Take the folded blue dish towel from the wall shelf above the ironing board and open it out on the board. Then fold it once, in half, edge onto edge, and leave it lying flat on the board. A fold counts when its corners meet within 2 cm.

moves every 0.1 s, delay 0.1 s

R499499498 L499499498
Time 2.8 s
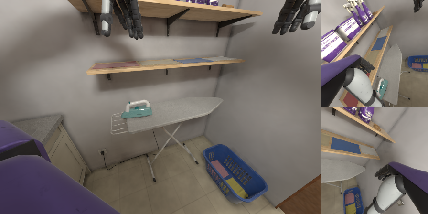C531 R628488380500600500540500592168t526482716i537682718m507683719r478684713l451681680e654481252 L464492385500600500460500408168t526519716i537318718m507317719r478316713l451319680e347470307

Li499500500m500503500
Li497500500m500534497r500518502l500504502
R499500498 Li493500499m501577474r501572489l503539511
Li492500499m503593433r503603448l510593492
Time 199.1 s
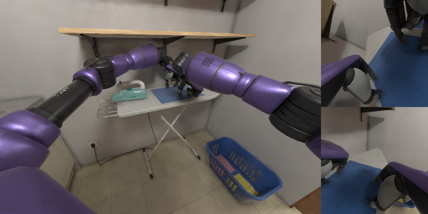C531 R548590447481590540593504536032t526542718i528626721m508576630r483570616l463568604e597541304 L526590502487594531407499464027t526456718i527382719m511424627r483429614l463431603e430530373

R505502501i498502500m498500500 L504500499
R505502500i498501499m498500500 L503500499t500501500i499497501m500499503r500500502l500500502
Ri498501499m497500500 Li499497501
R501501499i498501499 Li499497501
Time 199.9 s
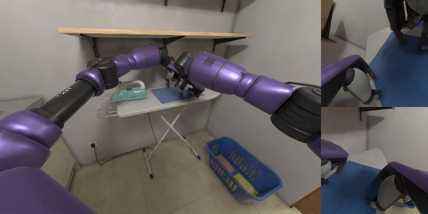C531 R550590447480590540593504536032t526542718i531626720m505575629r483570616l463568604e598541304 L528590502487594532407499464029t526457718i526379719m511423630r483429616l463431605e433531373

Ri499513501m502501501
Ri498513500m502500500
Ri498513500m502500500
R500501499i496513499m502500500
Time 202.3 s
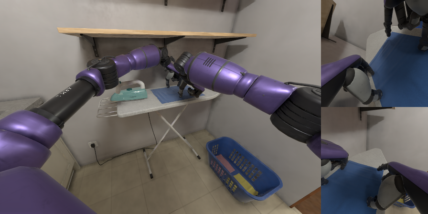C531 R550591447480590540593505536080t526542718i543722697m511576630r483570616l463568604e598541304 L528590502487594531407499464047t526457718i524344720m510423630r483429616l463431605e433531373

Ri501507494 Li498487498
Ri501505495 Li499487497
R498499498i501506494 L498499497i499487497
R497499498500500501500i501509492e490499502 L496499496i499487496
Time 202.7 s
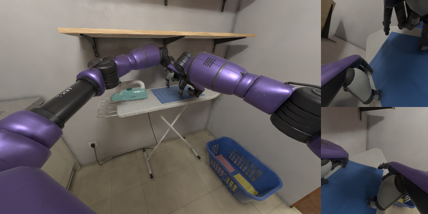C531 R550591447480590540593505536084t526543718i544731690m511576630r483570616l463568604e598541304 L528590502487594531407499464056t525458718i521327717m510423630r483429616l463431605e434531373

R495499497i501510491e491498501 L493499496i499487496
R493498496499500502500i500509492e491499500 L491498495500500500500i499487495
R491500495i500505495e489502501 L490498494i499488495
R491499495499500502500 L489497494i500488495
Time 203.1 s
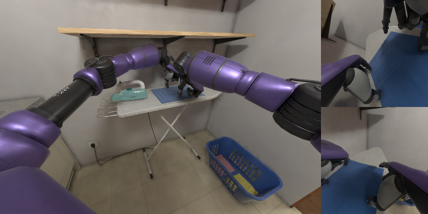C531 R547591446478589539593507536090t526543718i545743679m511576630r483570616l463568604e598538303 L525590501486594531407498464064t526457717i520310712m510423630r483429616l463431605e430530373

R490498495499500503500 L489497495i500488494
R491498495498500503500 L490497495499500501500i502488494
R492500496498499503500 L491498494i508488495
R492500496499499503500 L491498494499500502500i508488494
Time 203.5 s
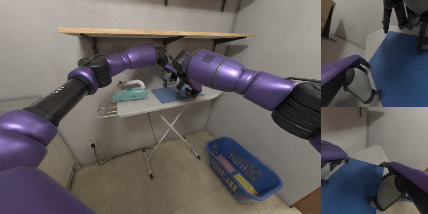C531 R543590445475589537593511535091t526543718i545744678m511576630r483570616l463568604e597538303 L521590500486594531407498464072t526458718i521294704m510423630r483429616l463431605e424529373

R492500495499500503500 L491498495499500503500i508488494
R491501495499500503500 L492499495498500504500i509488494
R491501496499500503500 L492501494498500504500i509489493
R491502496499500503500e491503501 L492501495498499503500i509491494
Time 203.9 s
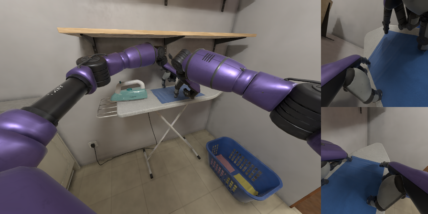C531 R539591443471589536592516535091t526543718i545744678m511576630r483570616l463568604e596539304 L518590498482594530407493464081t526458718i534277696m510423630r483429616l463431605e423528373

R492501495499500503500e492499501 L492500495499499503500i508493495
R495499496e491498501 L494498495499500503500i506491493
R498498497499500501500 L497499496i504493494
R499498498 Li502495495
